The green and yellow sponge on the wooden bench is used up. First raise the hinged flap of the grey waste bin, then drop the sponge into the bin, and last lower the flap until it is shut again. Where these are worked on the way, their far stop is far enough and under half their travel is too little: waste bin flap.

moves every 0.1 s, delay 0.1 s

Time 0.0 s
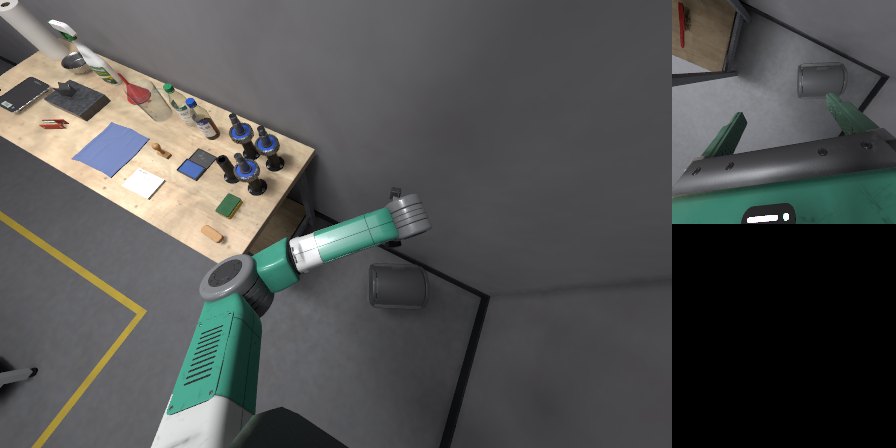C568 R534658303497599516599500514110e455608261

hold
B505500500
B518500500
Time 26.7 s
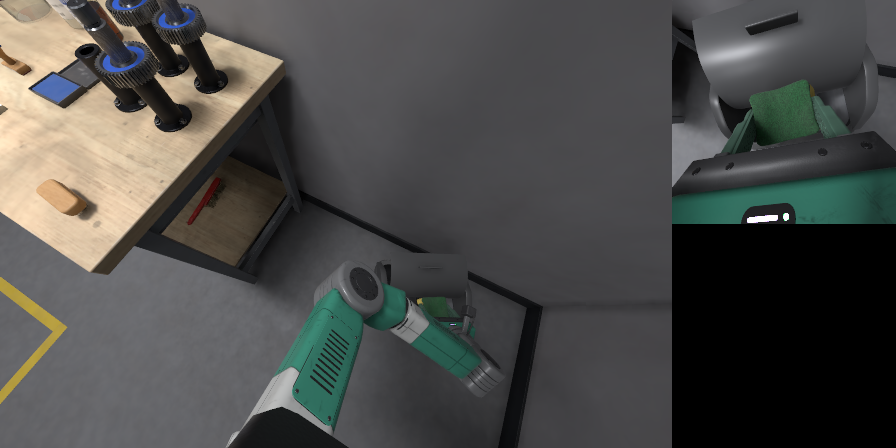C568 R578692254502583556600500497072e506608258

R502524500
R501517501
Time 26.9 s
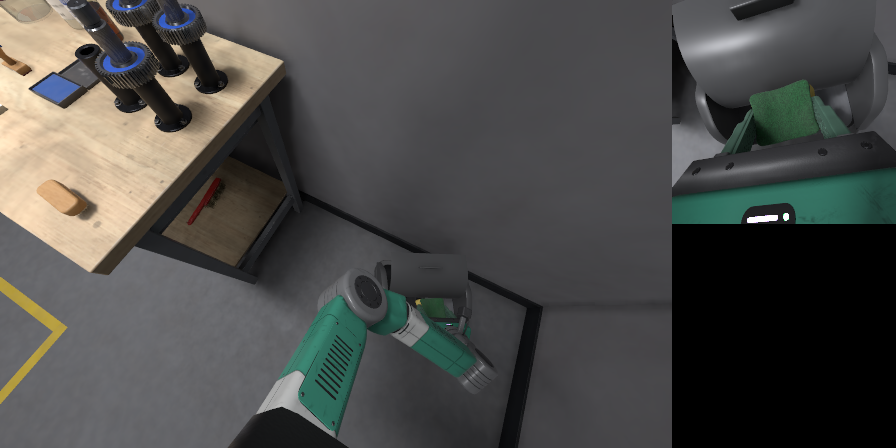C568 R579698254502583556600500496072e508610255

R501508501
R500503500
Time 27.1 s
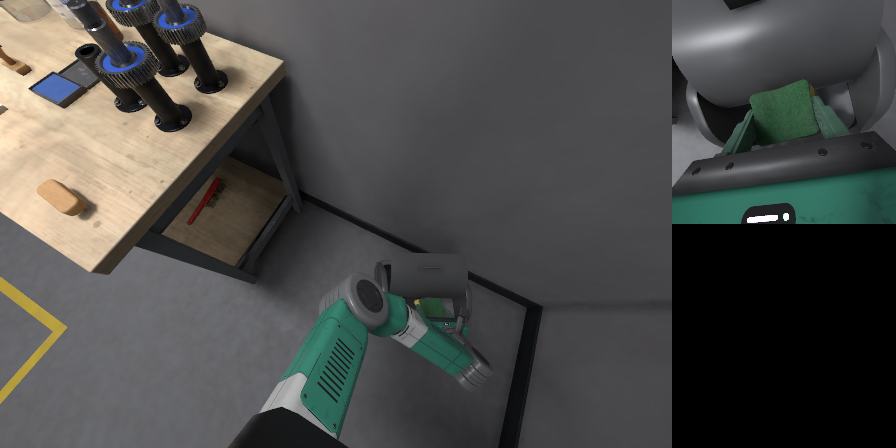C568 R579701254502583556600500496072e508612253

hold
hold
R500500501500500500538
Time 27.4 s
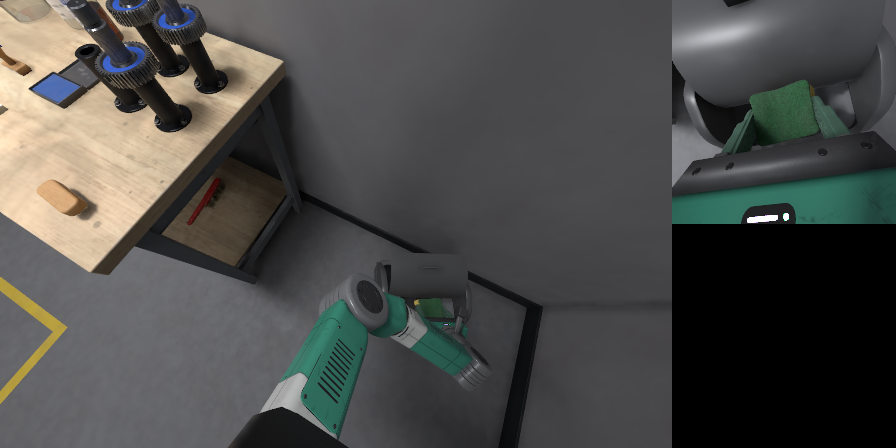C568 R579701254502583556600500496072e508612253

hold
hold
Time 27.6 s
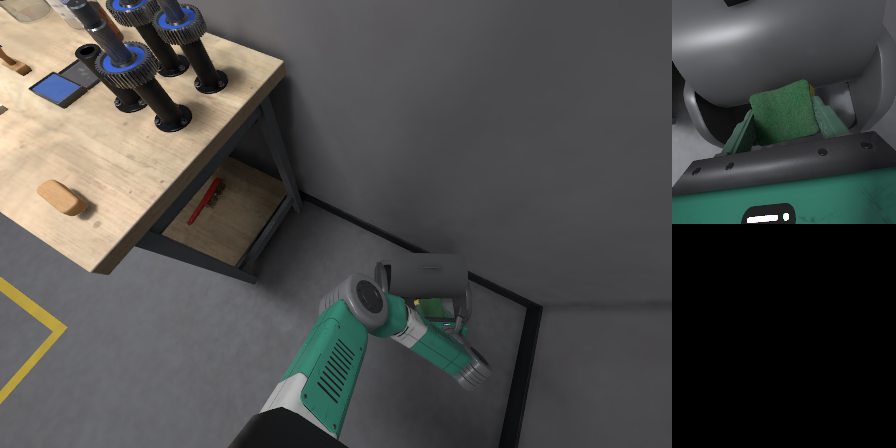C568 R579701254502583556600500496077e508612253

hold
hold
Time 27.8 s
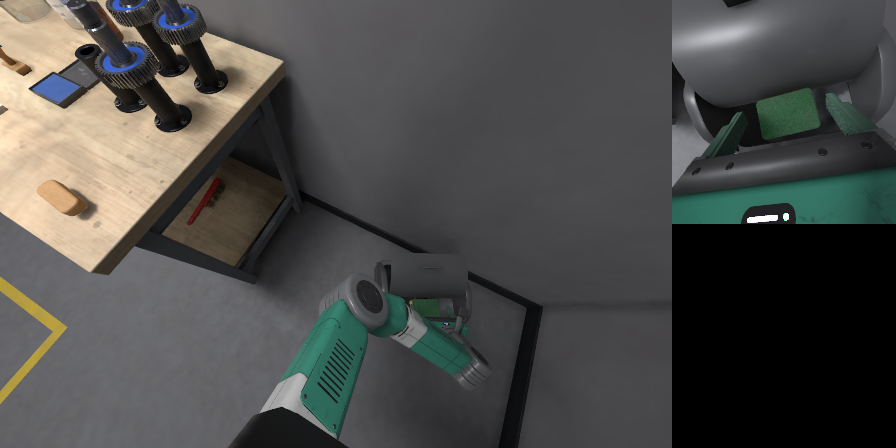C568 R579701254502583556600500496110e508612253

hold
R500494500
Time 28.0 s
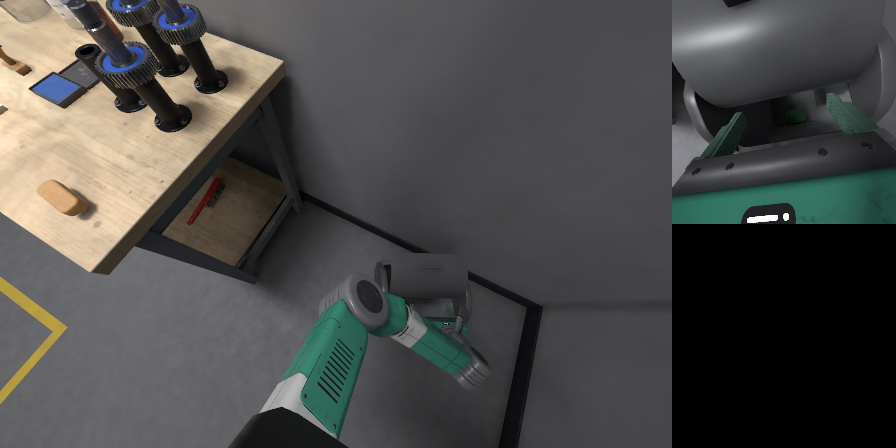C568 R579701254502583556600500496110e508612253

R500484501
R501474509503500500500
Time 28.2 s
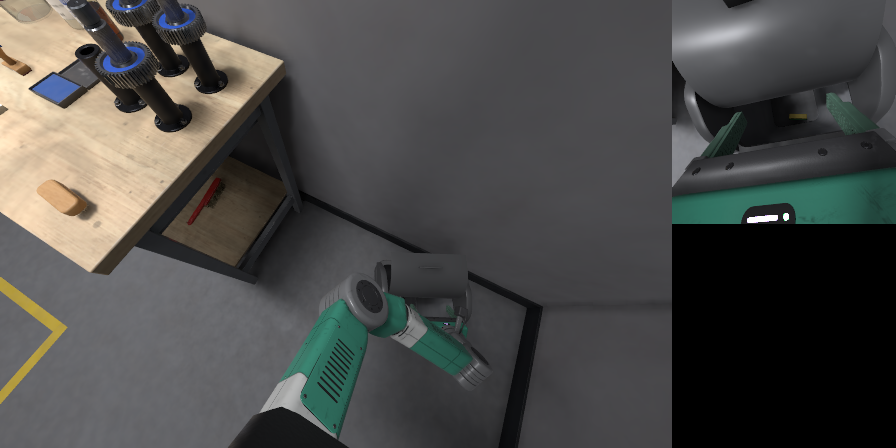C568 R579700254502583556600500496110e508612253

R501466520508500500500
R501466534512500500500
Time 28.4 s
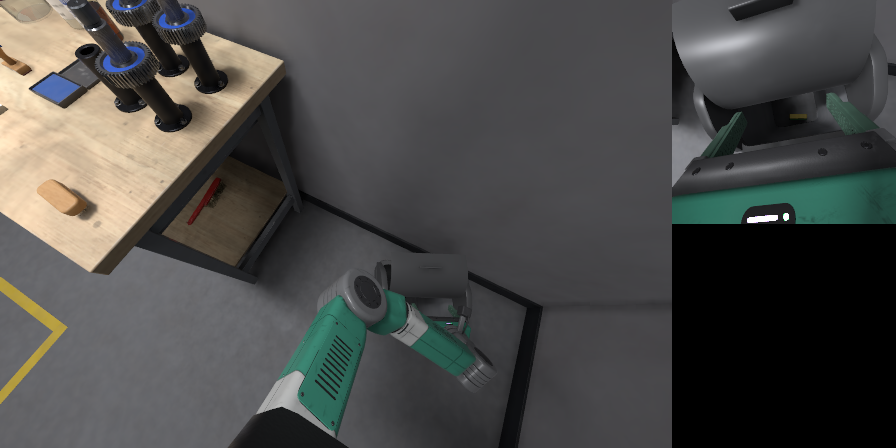C568 R579695255502582557600500496110e507610255

R501471545513500500500
R502481550514500500500
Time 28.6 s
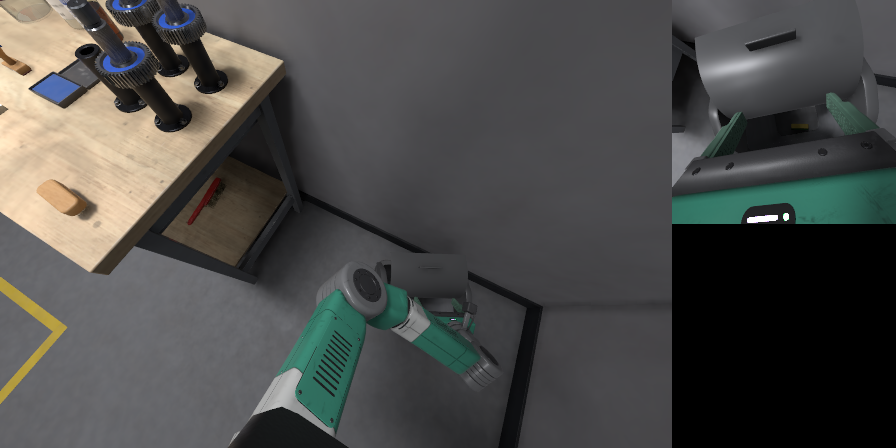C568 R579688261503577563600500496110e507606258

R502491549513500500500
R502502540510500499500e505494502
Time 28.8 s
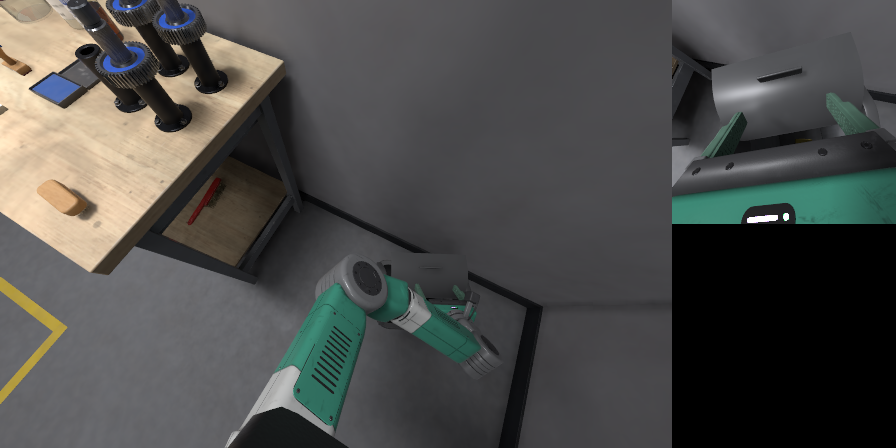C568 R580684271503571570600500496110e507604260

R501511531
R500514521502500500500
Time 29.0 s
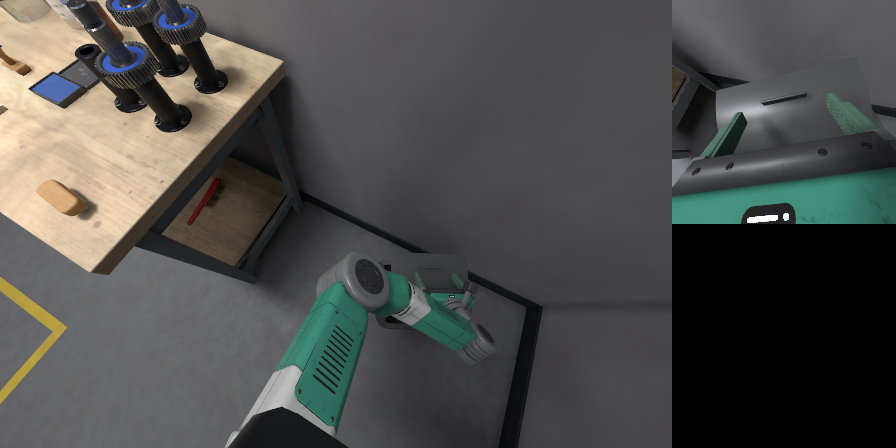C568 R580684280503566575600500496110e508602261

R500513512
R500509506
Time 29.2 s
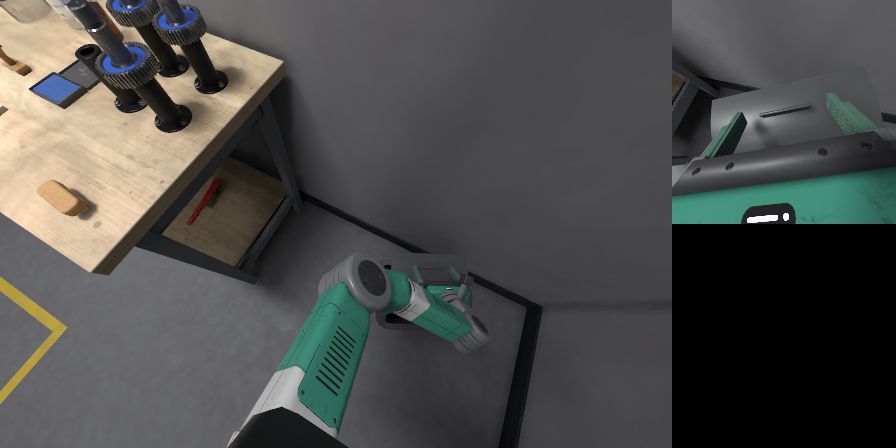C568 R580687285503564576600500496110e509603260

hold
hold
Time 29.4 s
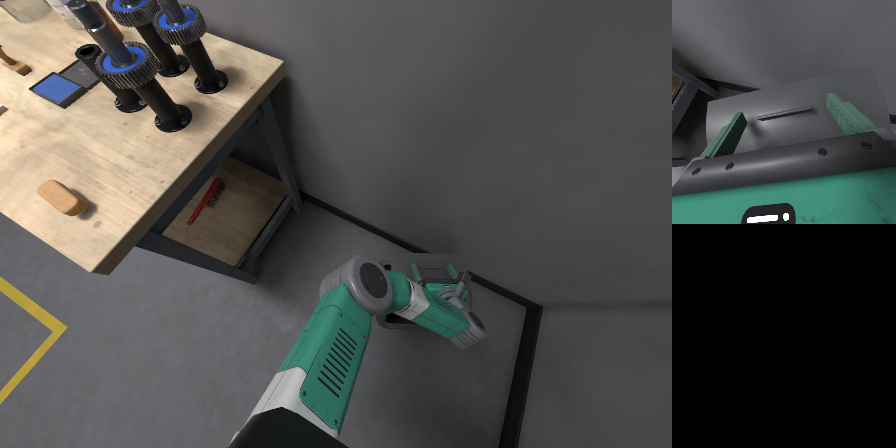C568 R580689286503564577600500496110e509603260

hold
R500500500500500500462
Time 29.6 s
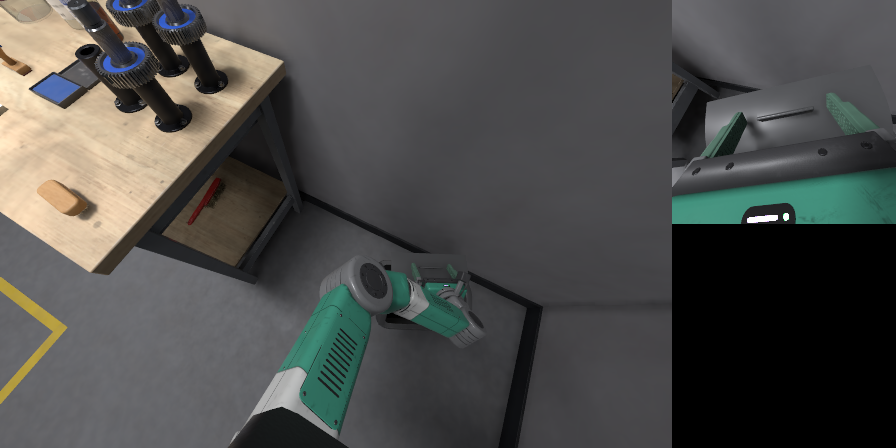C568 R580689286503564577600500496110e509603260

hold
hold
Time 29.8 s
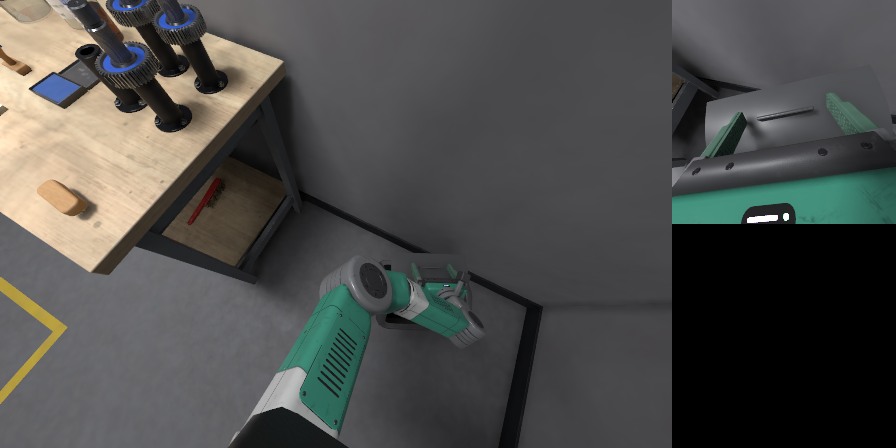C568 R580689286503564577600500496107e509603260

hold
R500500500
